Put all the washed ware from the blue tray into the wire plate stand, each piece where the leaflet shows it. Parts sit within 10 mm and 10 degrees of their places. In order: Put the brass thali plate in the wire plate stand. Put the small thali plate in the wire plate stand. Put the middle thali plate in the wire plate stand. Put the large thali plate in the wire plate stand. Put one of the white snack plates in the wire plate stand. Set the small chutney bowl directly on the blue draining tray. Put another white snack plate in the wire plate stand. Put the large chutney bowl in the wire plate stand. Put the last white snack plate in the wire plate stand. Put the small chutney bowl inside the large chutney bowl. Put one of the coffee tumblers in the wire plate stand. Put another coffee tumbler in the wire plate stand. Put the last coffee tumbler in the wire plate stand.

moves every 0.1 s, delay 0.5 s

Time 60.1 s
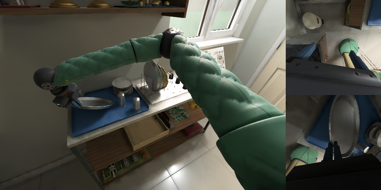C539 R412609360507595530521469593005e531531372 L353570292501600499597499524110e311553180

R501494503499500500500
hold
R501498499501500500500
hold
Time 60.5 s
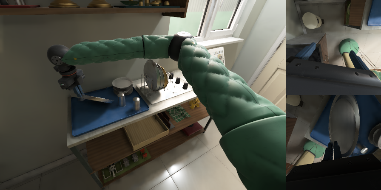C539 R415597369501600504522496597005e542535375 L353570292501600499597499524110e311553179

R503492498e496497499
R505483496499501501500e499494499
R511476491497503502500e507496500
R520472486493506504500e520501502
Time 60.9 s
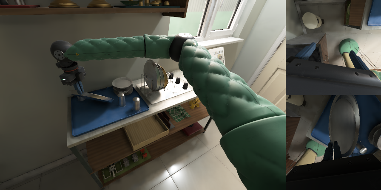C539 R415595371501600501522499598005e543536375 L352570292501600499597499524110e311553179

R528470482490508506500e531504503
R536471481488509507500e539508503
R541473483488510507500e545508501
R542475487490510506500
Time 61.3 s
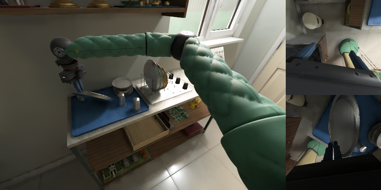C539 R416591370499600499523501597005e545534375 L353570292501600499597499524110e311553179

R543474490491510506500
R545474492493509505500
R548474495494509505500
R547475498494509505500
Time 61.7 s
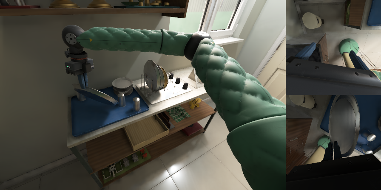C539 R429580363490598484534518592005e560535376 L353570292501600499597499524110e311553179

R549476501495509506500
R549477502496508506500e551506484
R550479504496509505500e552505481
R548483506496509505500e548508480
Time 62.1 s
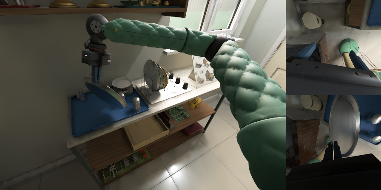C539 R447569359479594475545532583005e582536374 L352570292501600499597499524110e311553179

R547486510496508506500e547510478
R548487513497508506500e547509475
R550489516497509505500
R550491517498509505500
